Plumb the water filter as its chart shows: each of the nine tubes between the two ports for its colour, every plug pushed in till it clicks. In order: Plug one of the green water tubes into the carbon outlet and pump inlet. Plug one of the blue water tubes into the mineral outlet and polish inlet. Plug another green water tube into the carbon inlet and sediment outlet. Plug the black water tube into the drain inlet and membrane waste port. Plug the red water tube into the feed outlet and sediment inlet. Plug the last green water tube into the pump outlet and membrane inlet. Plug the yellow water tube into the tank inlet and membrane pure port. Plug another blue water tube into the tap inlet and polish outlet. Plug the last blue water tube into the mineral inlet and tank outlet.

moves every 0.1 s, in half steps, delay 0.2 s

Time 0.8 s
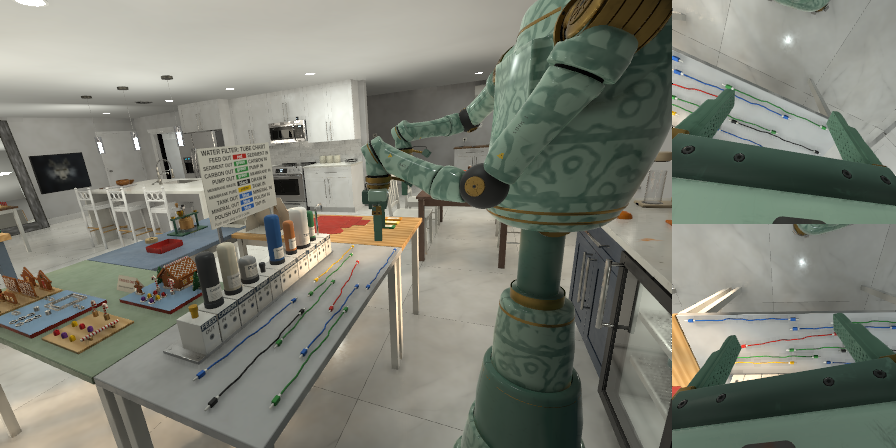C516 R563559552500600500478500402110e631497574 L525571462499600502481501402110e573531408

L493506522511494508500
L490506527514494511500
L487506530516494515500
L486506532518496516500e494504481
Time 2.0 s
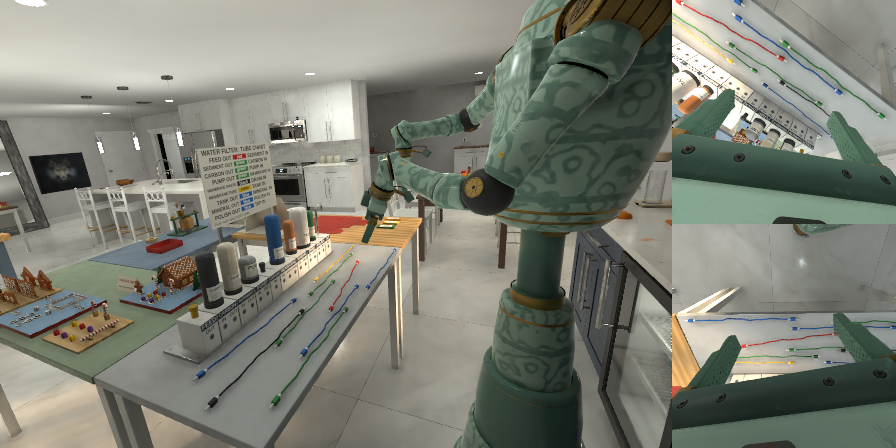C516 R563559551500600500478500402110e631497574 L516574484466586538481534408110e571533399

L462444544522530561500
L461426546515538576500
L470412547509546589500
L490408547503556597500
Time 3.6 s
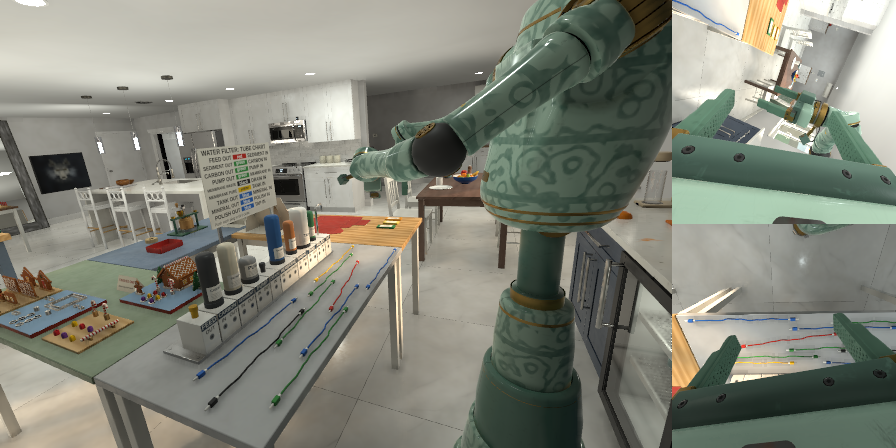C516 R563559551500600500478500402110e631497574 L531538509525535590512406533110e544509391

L485542426451566563500e476442532
L493538422448566553500e479440534
L494532418444566545500e484440541
L486522415443562540500e489442544
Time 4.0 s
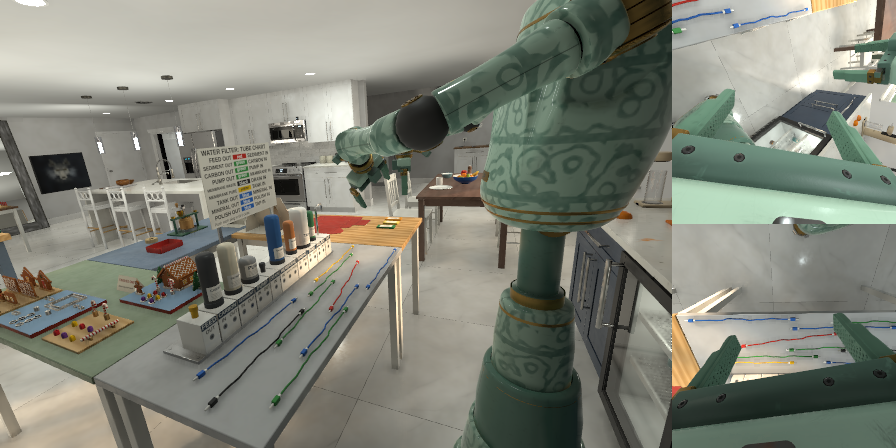C516 R563559551500600500478500402110e631497574 L529548494531576557573443537110e538497395

L478508416443556533500e494444541
L471494418447548528500e496446539
L467484423449540524500e499454534
L464476431453532520500e502456534
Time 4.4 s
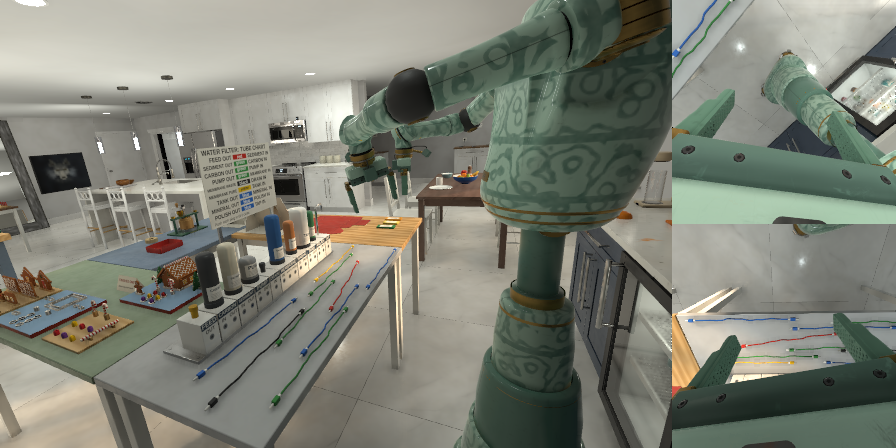C516 R563559551500600500478500402110e631497574 L526554475520598508597479512110e535486403

L467470440458526516500e503460530
L470468450464520515500e503466522
L474468458468516513500e504470521
L478470466473512510500e505474516
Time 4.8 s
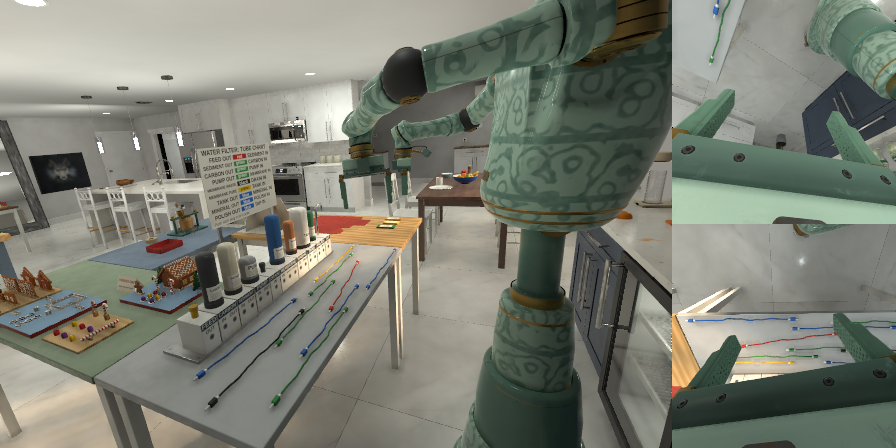C516 R563559551500600500478500402110e631497574 L518549459503596472600495492110e535476409

L484476475480508507500e504482511
L490482483486504505500
L494488491493502502500
hold
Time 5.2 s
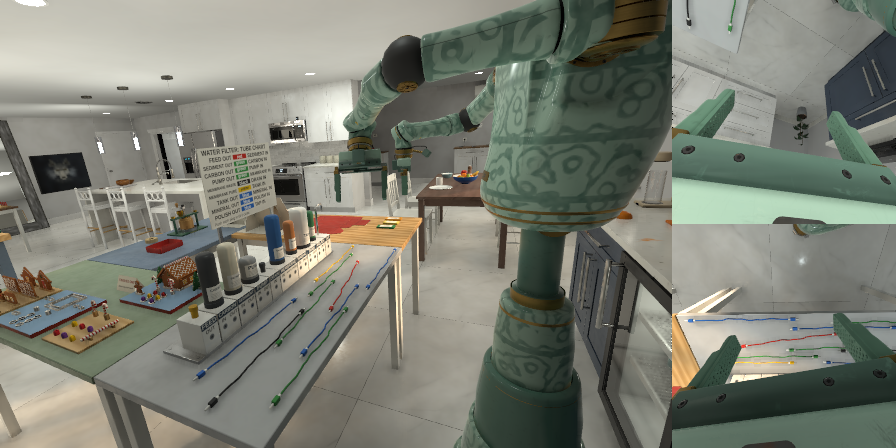C516 R563559551500600500478500402110e631497574 L513544452493589454599500483110e536471412

hold
L501500498
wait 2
R500500500
R494500501502498504500
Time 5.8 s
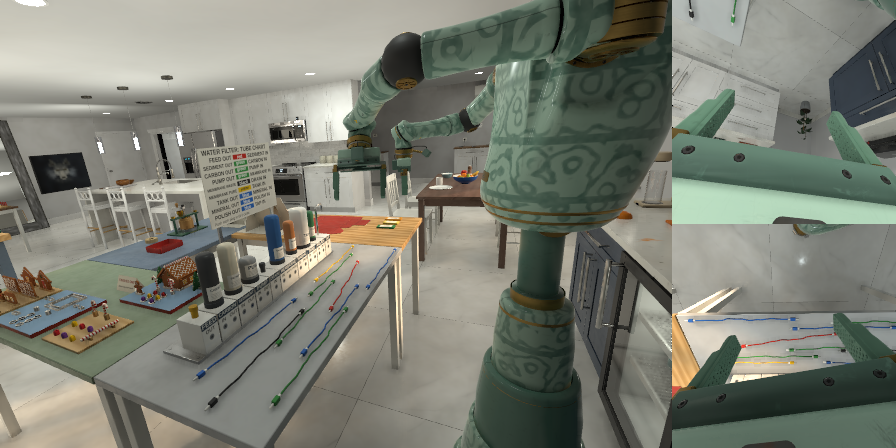C516 R563559551500600500478500402110e631497574 L513542450491587451598500482110e536470412

R485500504502496507500
R476502505504496511500e497498500
R468502506505494516500e496494502
R458498509507490520500e496496502
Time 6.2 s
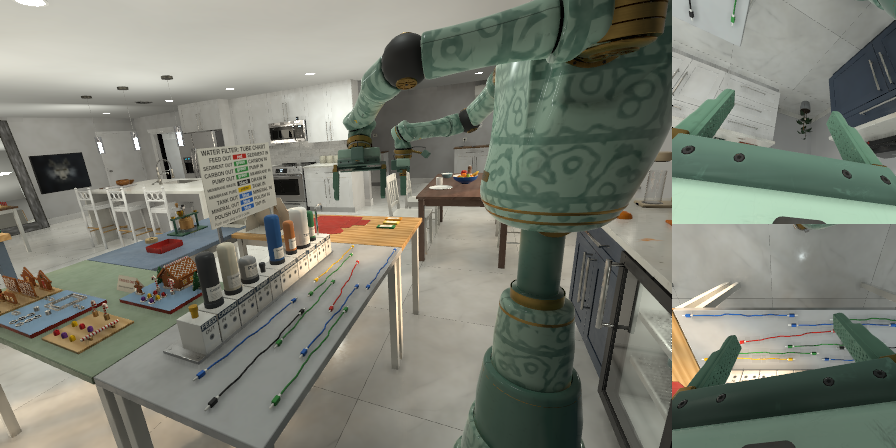C516 R560559552496600501480500402110e631498574 L513542450491587451598500483110e536470412

R452496511509486524500e497498500
R443494513513484530500e496498499
R433490513515480534500e494498501
R424484511517474538500e492498501
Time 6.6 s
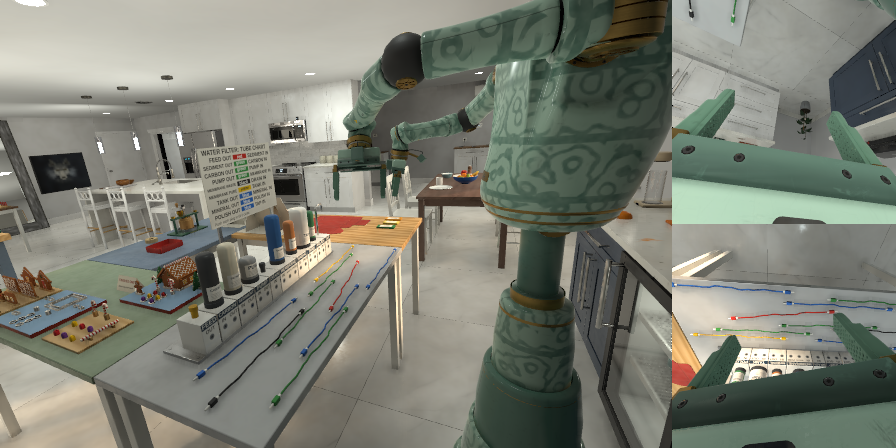C516 R551559554480598506488504401110e629497574 L512542450491587451598500483110e536470412

R418474509522470541500e492496501
R415464504526464545500e493496500
R414456495531456546500e493498500
R414446485534450548500e492496501
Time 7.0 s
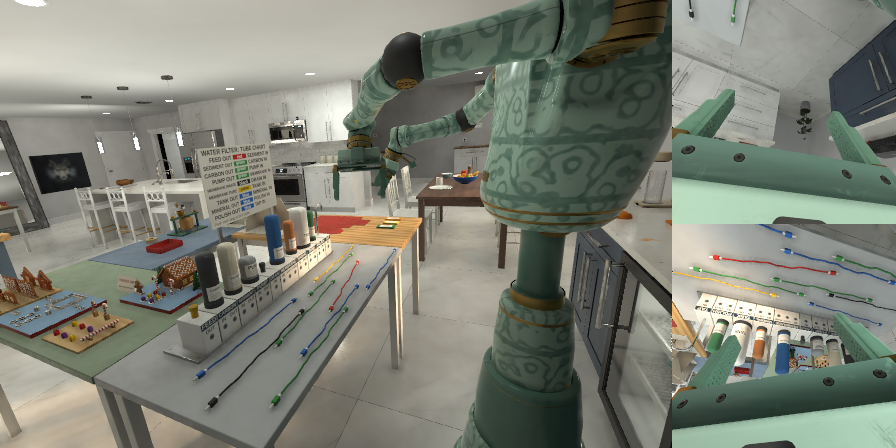C516 R534555557452587512505517402110e627497574 L512542450491587451598500482110e536470412

R416436472540444550500e489494502
R419426455547436550500e484492501
R420416430556428552500e473490500
R422408407565420553500e458484499
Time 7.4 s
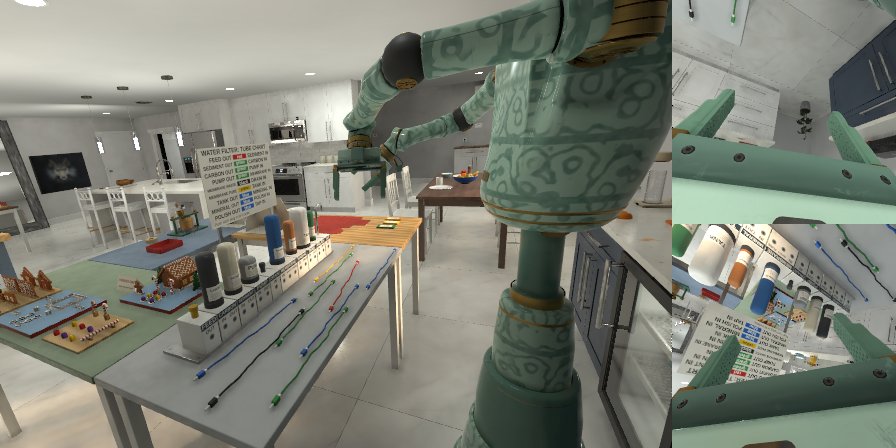C516 R516544553422562508530549418110e625496574 L513542450491587451598500482110e536470412

R431406391574416555500e447474498
R449416384578416553500e444470495
R473436382580414550500
R495462389584412545500
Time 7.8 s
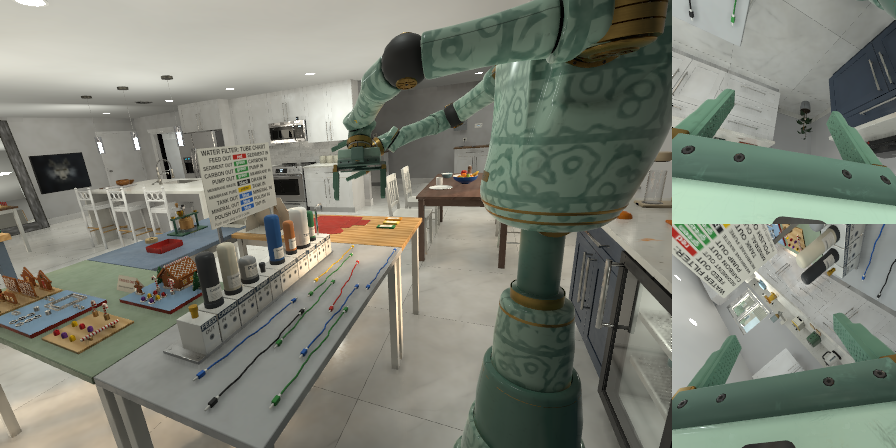C516 R499525533407530478535591477110e616492574 L512542450491587451598500482110e536470412

R516490405587410540500
R531516428588412533500e456452492
R543538460590412527500e460452490
R550554497593416519500
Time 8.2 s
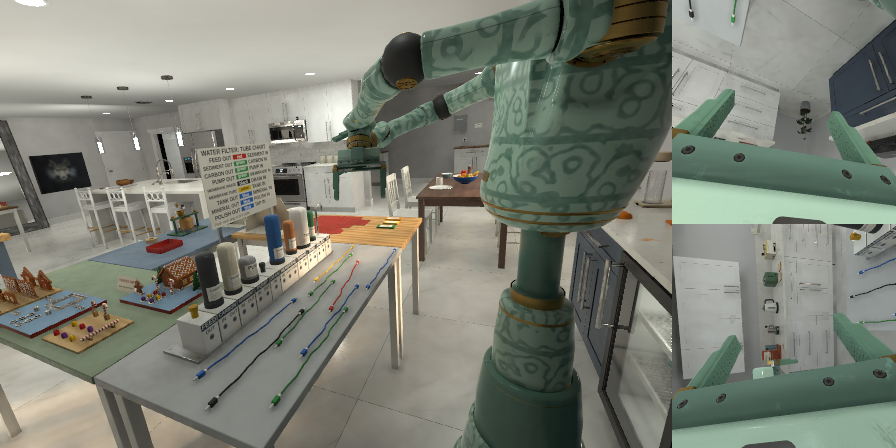C516 R499519511427529439494587548110e604483572 L512542450491587451598500482110e536470412

R552556537594420511500
R553556570592426501500
R553552587588432493500
R556548582580440483500e470450480
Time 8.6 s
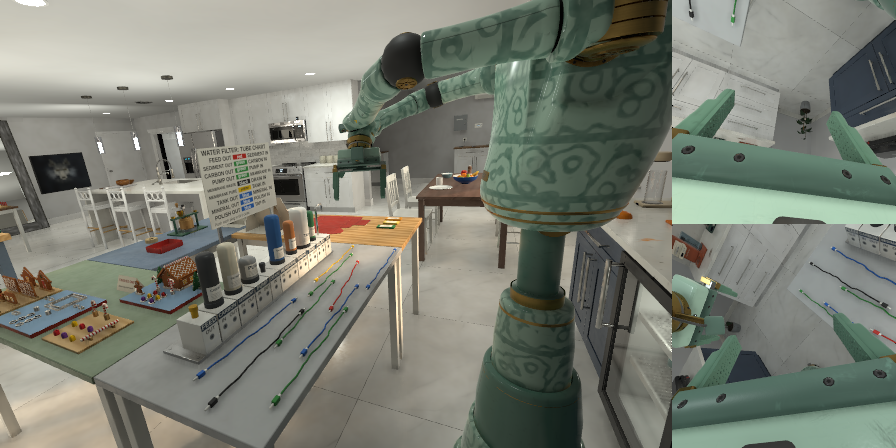C516 R509529513461567437445538574110e597472570 L512542450491587451598500483110e536470412

R557544570572448477500e464468475
R555540556566452475500e463476472
R550534547561458475500e464480471
R540522543557464477500e463486470
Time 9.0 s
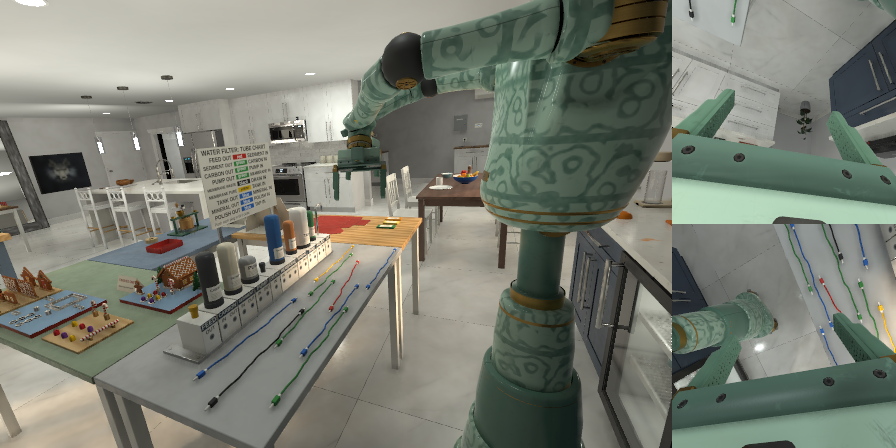C516 R521540529491596473418508557110e591462567 L513542450491587451598500482110e536470412

R532512541553468480500e467488470
R523504540549472484500e470490473 L500498500499500502500
R515496536544476488500e475492476
R509490532539480492500e477492478
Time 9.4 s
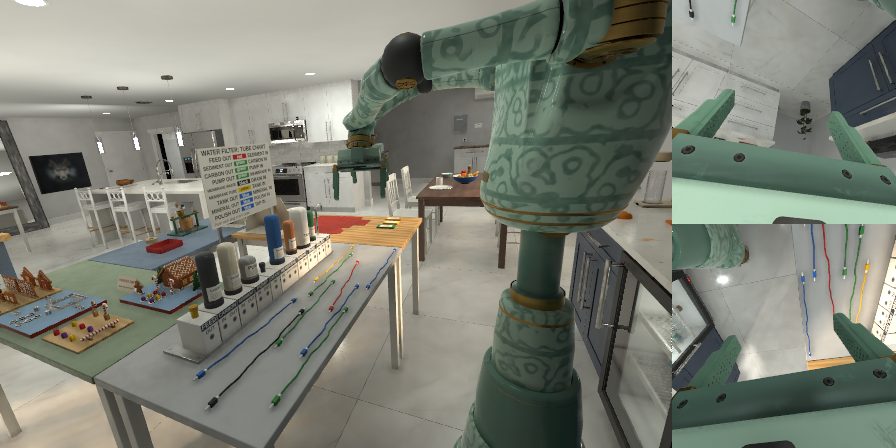C516 R528545539508599513406503535110e584459561 L512542450491587451598500482110e536470412

R504490525532484494500e482496481
R502490521526488495500e485496484
R501488516522492497500e488494486
R500490510517494498500e491494488
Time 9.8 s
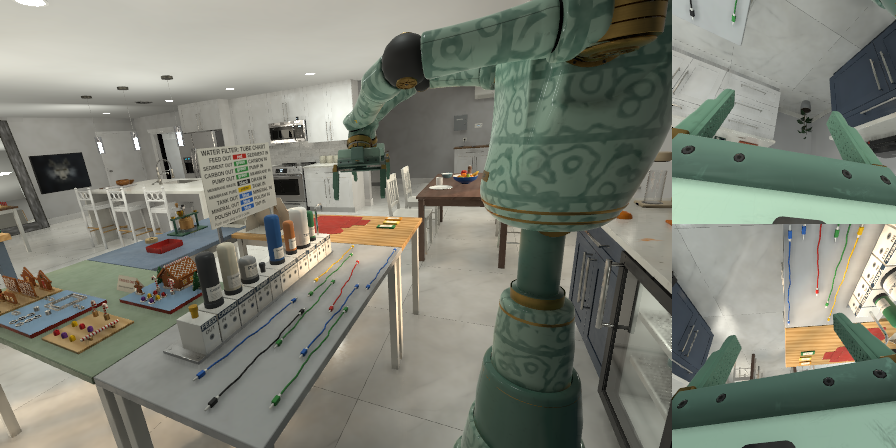C516 R530543545510591540403501522110e580457557 L512542450491587451598501482110e536470413

R501494506508496499500e493498492
R500496503503498500500
hold
hold
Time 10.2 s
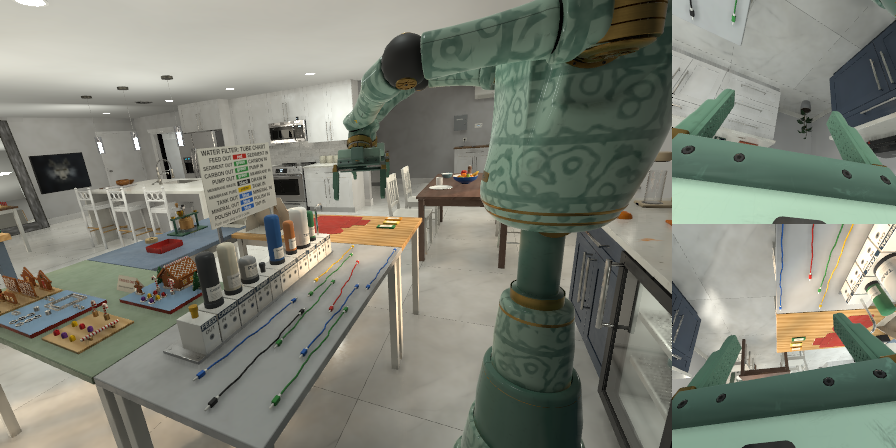C516 R530541547509587549402500518110e578457554 L512542450491587451598501482110e536470413

R501500498
hold
hold
R502498497
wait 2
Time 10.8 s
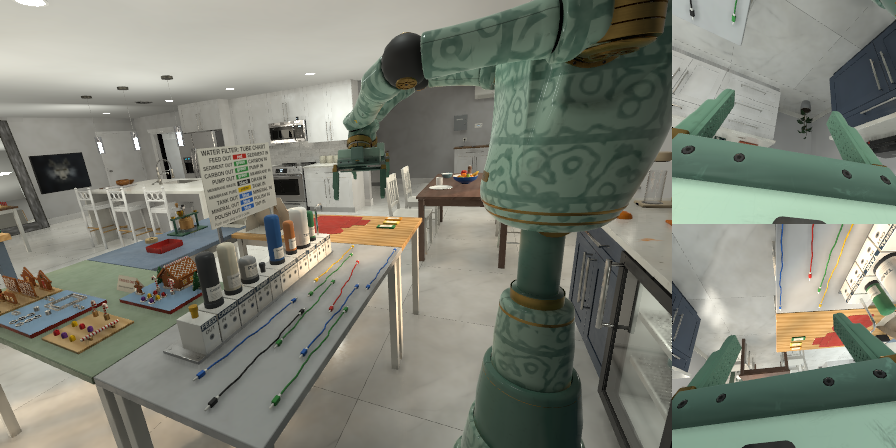C516 R530541547509587549402500518110e578456554 L512542450491587451598501482110e536470413

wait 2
B502500499
B505501498
B506501497
B508501497
